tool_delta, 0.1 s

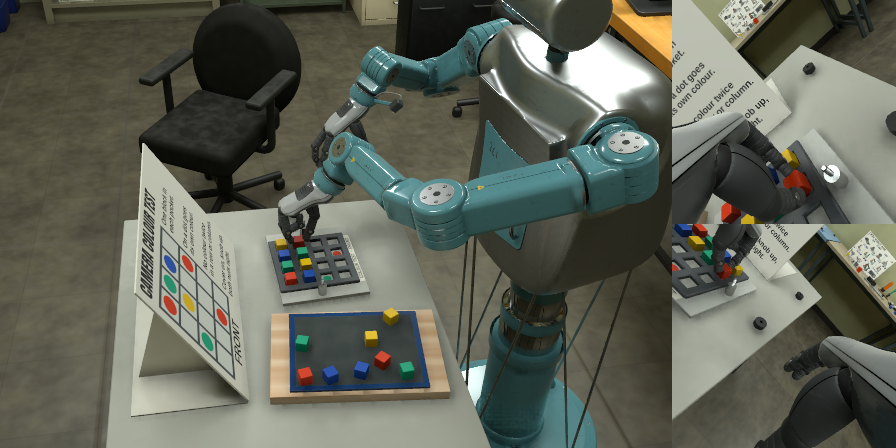R 35 946 1514, 10 99 3, -95 11 -30, 96, tips 15 -12 123, 21 106 124, 4 106 125. L -62 985 1269, 0 100 0, 97 0 24, 7, tips 15 -31 124, 15 -61 125, 7 -45 62. Base. Camera 1024, 1 60 80, 100 -2 0

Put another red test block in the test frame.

R500500500t500500500 L500500501500500500493t502485496i502514495m500500500 B500500500
